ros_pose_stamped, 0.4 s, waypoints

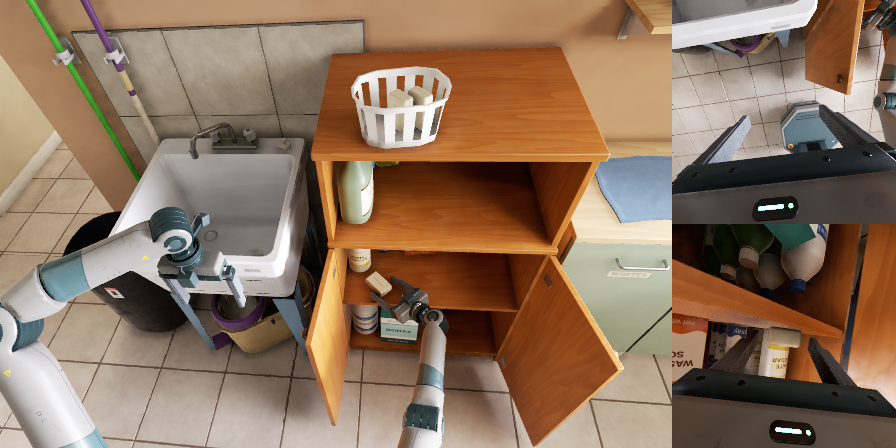R 875 -212 25, 67 67 -32, -71 71 0, 92. L 514 178 530, 0 0 -100, 0 -100 0, 128. Camera 43 -238 1385, 63 13 -76, 10 -99 -9
right_pose: {position: {x: 0.8746, y: -0.2116, z: 0.0245}, orientation: {x: -0.311, y: 0.750, z: 0.221, w: 0.540}}
right_gripper: {position: 0.0923}
left_pose: {position: {x: 0.5144, y: 0.1777, z: 0.5302}, orientation: {x: -1.000, y: 0.000, z: 0.000, w: 0.001}}
left_gripper: {position: 0.1280}

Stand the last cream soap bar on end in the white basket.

right_pose: {position: {x: 0.8810, y: -0.2076, z: 0.0219}, orientation: {x: -0.310, y: 0.752, z: 0.220, w: 0.539}}
left_pose: {position: {x: 0.5144, y: 0.1777, z: 0.5302}, orientation: {x: -1.000, y: 0.000, z: 0.000, w: 0.000}}
